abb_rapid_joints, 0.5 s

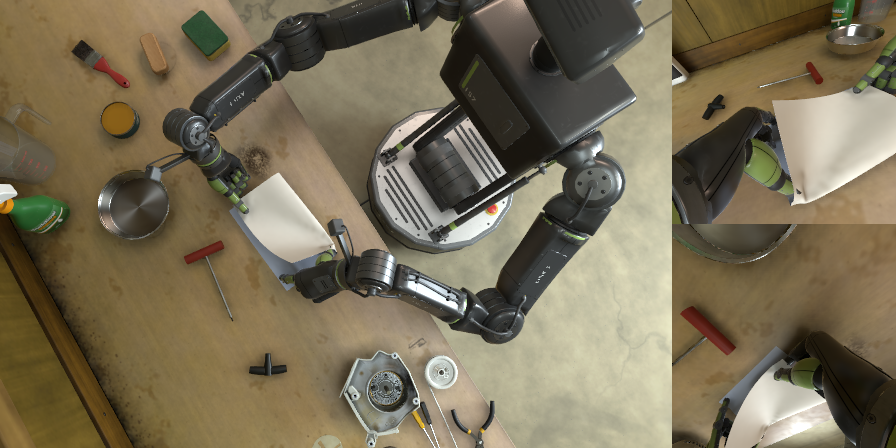R joints 73 21 -45 51 -100 101 -73, 608 -116 27, -11 90 -42, 5 -42 -91, 0, tips 17 44 126, 16 57 127, 6 45 62, -10 43 56, -22 42 51. L joints 56 27 -46 101 44 -80 60, 559 56 11, -1 -40 -92, -100 -1 1, 68, tips 16 8 123, 15 -105 123, 6 -44 75, -10 -40 66, -21 -39 60. Torso joints 345. Camera 534 141 1072, -7 -11 -99, -85 53 0
T_ROB_R: MoveAbsJ [73.3,20.8,-44.8,50.8,-100.2,100.7,-72.8], vmax, fine, tool0;
T_ROB_R: g_MoveTo 0.0;
T_ROB_R: Set_thumb [16.9,43.6,125.6];
T_ROB_R: Set_index [15.7,57.1,126.8];
T_ROB_R: Set_middle [6.2,45.2,62.5];
T_ROB_R: Set_ring [-10.1,42.6,55.8];
T_ROB_R: Set_little [-21.8,42.1,50.7];
T_ROB_L: MoveAbsJ [56.5,27.2,-46.3,100.8,44.2,-79.9,60.1], vmax, fine, tool0;
T_ROB_L: g_MoveTo 67.7;
T_ROB_L: Set_thumb [15.7,8.3,123.1];
T_ROB_L: Set_index [15.5,-105.0,123.4];
T_ROB_L: Set_middle [6.0,-43.8,74.6];
T_ROB_L: Set_ring [-9.8,-40.2,66.4];
T_ROB_L: Set_little [-21.5,-39.3,59.9];
Set_torso [344.7];

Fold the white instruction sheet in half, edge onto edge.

T_ROB_R: MoveAbsJ [72.4,20.5,-45.4,49.8,-100.6,99.7,-74.1], vmax, fine, tool0;
T_ROB_R: g_MoveTo 0.1;
T_ROB_R: Set_thumb [16.2,60.9,119.4];
T_ROB_R: Set_index [19.1,39.2,120.1];
T_ROB_R: Set_middle [6.2,45.2,62.4];
T_ROB_R: Set_ring [-10.1,42.7,55.6];
T_ROB_R: Set_little [-21.1,41.3,51.4];
T_ROB_L: MoveAbsJ [55.9,27.2,-46.8,100.9,43.5,-79.4,60.1], vmax, fine, tool0;
T_ROB_L: g_MoveTo 61.9;
T_ROB_L: Set_thumb [11.0,7.0,123.1];
T_ROB_L: Set_index [15.7,-95.7,126.1];
T_ROB_L: Set_middle [6.0,-44.0,74.7];
T_ROB_L: Set_ring [-9.9,-40.5,66.6];
T_ROB_L: Set_little [-21.3,-39.4,59.9];
